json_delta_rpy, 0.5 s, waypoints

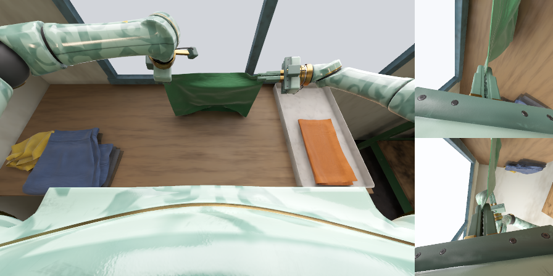R 540 -192 1028, 13 97 -18, -92 6 -38, 2. L 534 151 1035, 39 23 -89, -92 -1 -40, 2. Base. Head 0 64. Camera 105 0 1427, 44 0 -90, 0 -100 0

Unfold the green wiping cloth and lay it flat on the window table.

{"right": {"position": {"x": -44.1, "y": -1.5, "z": -42.6}, "rotation": {"roll": -2.6, "pitch": -4.4, "yaw": 2.7}}, "left": {"position": {"x": -46.4, "y": 1.9, "z": -45.0}, "rotation": {"roll": -1.1, "pitch": -3.5, "yaw": -0.2}, "grip": 0.00}, "base": {"forward": 0.1, "left": 0.6, "turn_left": 0.0}}
